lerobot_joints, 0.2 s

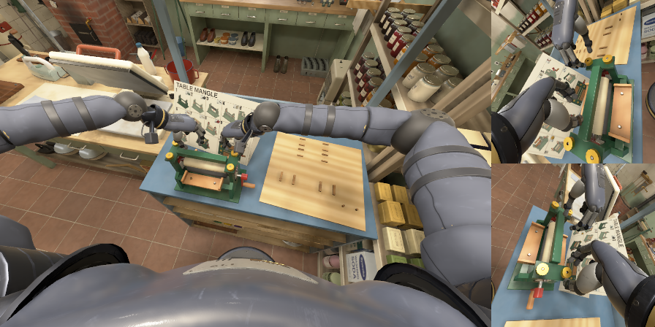R joints 77 22 -94 101 61 -49 26, 483 67 242, 0 0 -100, 48 87 0, 36, tips 15 21 125, 24 72 125, 7 72 125, -10 41 66, -22 39 59. L joints 88 64 -107 108 96 -37 -21, 494 217 249, 0 1 -100, -51 86 0, 35, tips 15 -22 125, 24 -72 125, 7 -73 125, -9 -40 66, -21 -39 60. Torso joints 911. Base. Camera 118 4 747, 52 3 -85, 6 -100 0
{"right_j1.pos": 76.7, "right_j2.pos": 22.1, "right_j3.pos": -94.4, "right_j4.pos": 101.1, "right_j5.pos": 60.8, "right_j6.pos": -49.1, "right_j7.pos": 25.7, "right_grip.pos": 37, "right_thumb_x.pos": 14.5, "right_thumb_y.pos": 21.3, "right_thumb_z.pos": 124.7, "right_index_x.pos": 23.9, "right_index_y.pos": 72.1, "right_index_z.pos": 125.2, "right_middle_x.pos": 6.5, "right_middle_y.pos": 72.3, "right_middle_z.pos": 125.2, "right_ring_x.pos": -10.0, "right_ring_y.pos": 40.6, "right_ring_z.pos": 65.6, "right_little_x.pos": -21.7, "right_little_y.pos": 38.8, "right_little_z.pos": 59.5, "left_j1.pos": 88.3, "left_j2.pos": 63.5, "left_j3.pos": -107.2, "left_j4.pos": 108.4, "left_j5.pos": 96.1, "left_j6.pos": -37.2, "left_j7.pos": -21.4, "left_grip.pos": 37, "left_thumb_x.pos": 15.1, "left_thumb_y.pos": -21.9, "left_thumb_z.pos": 124.6, "left_index_x.pos": 23.8, "left_index_y.pos": -71.9, "left_index_z.pos": 125.3, "left_middle_x.pos": 6.7, "left_middle_y.pos": -72.5, "left_middle_z.pos": 125.4, "left_ring_x.pos": -9.4, "left_ring_y.pos": -40.3, "left_ring_z.pos": 65.7, "left_little_x.pos": -21.2, "left_little_y.pos": -38.9, "left_little_z.pos": 59.6, "t1.pos": 911.2, "forward.pos": 0.0, "left.pos": 0.0, "turn_left.pos": 0.0}

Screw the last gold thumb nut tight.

{"right_j1.pos": 76.9, "right_j2.pos": 22.1, "right_j3.pos": -94.3, "right_j4.pos": 101.2, "right_j5.pos": 60.9, "right_j6.pos": -49.2, "right_j7.pos": 25.7, "right_grip.pos": 37, "right_thumb_x.pos": 13.8, "right_thumb_y.pos": 22.1, "right_thumb_z.pos": 123.9, "right_index_x.pos": 24.0, "right_index_y.pos": 72.8, "right_index_z.pos": 125.1, "right_middle_x.pos": 6.8, "right_middle_y.pos": 72.4, "right_middle_z.pos": 125.0, "right_ring_x.pos": -10.0, "right_ring_y.pos": 40.6, "right_ring_z.pos": 65.7, "right_little_x.pos": -21.5, "right_little_y.pos": 38.8, "right_little_z.pos": 59.5, "left_j1.pos": 90.1, "left_j2.pos": 64.7, "left_j3.pos": -109.9, "left_j4.pos": 111.4, "left_j5.pos": 79.5, "left_j6.pos": -34.5, "left_j7.pos": 4.9, "left_grip.pos": 37, "left_thumb_x.pos": 14.7, "left_thumb_y.pos": -21.6, "left_thumb_z.pos": 124.6, "left_index_x.pos": 24.1, "left_index_y.pos": -71.9, "left_index_z.pos": 125.3, "left_middle_x.pos": 6.8, "left_middle_y.pos": -72.8, "left_middle_z.pos": 125.6, "left_ring_x.pos": -9.5, "left_ring_y.pos": -40.5, "left_ring_z.pos": 65.8, "left_little_x.pos": -21.0, "left_little_y.pos": -38.7, "left_little_z.pos": 59.7, "t1.pos": 910.6, "forward.pos": 0.0, "left.pos": 0.0, "turn_left.pos": 0.0}
